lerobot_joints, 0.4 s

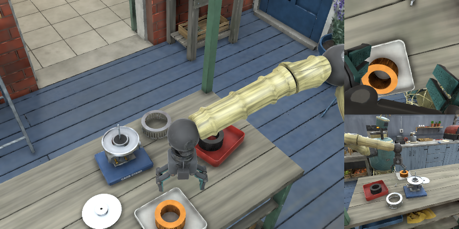R joints 126 34 63 110 -64 -76 -68, 666 -66 870, 0 0 -100, -72 -70 0, 112. Torso joints 403. Base. Camera 277 428 1808, 46 -53 -71, -75 -66 0
{"j1.pos": 125.9, "j2.pos": 33.6, "j3.pos": 63.1, "j4.pos": 110.2, "j5.pos": -63.9, "j6.pos": -76.0, "j7.pos": -67.8, "grip.pos": 100, "t1.pos": 402.6, "forward.pos": 0.0, "left.pos": 0.0, "turn_left.pos": 0.0}

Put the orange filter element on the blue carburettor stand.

{"j1.pos": 124.8, "j2.pos": 26.6, "j3.pos": 64.8, "j4.pos": 110.2, "j5.pos": -62.8, "j6.pos": -72.8, "j7.pos": -61.6, "grip.pos": 100, "t1.pos": 402.2, "forward.pos": 0.2, "left.pos": 0.0, "turn_left.pos": 0.0}
